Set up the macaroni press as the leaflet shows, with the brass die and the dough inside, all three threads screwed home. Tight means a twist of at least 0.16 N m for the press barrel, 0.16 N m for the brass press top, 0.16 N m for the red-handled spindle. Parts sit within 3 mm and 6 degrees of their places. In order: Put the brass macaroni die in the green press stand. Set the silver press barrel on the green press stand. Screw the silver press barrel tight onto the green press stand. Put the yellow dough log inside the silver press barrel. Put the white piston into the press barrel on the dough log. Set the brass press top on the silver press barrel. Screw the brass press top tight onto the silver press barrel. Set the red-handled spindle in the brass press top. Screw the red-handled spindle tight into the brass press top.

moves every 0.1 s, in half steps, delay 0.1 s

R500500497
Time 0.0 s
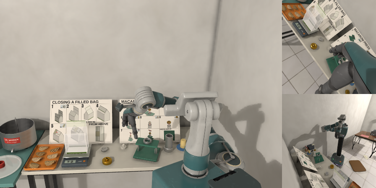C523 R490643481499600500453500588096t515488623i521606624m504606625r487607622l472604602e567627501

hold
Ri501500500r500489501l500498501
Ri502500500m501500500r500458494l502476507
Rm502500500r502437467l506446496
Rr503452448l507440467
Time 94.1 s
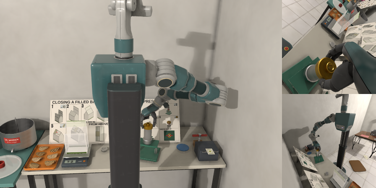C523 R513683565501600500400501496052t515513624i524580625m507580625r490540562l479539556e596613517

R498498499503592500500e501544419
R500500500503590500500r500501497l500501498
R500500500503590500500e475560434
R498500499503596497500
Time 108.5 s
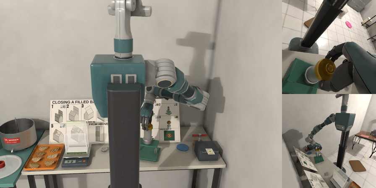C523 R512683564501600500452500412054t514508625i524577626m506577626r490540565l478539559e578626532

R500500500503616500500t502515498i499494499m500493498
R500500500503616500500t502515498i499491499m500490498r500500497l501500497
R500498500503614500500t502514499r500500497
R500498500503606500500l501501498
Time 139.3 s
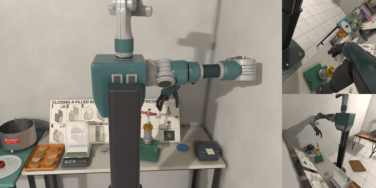C523 R540642544501600500405500467089t515495624i523599625m506598626r490540566l479539559e609573494

done
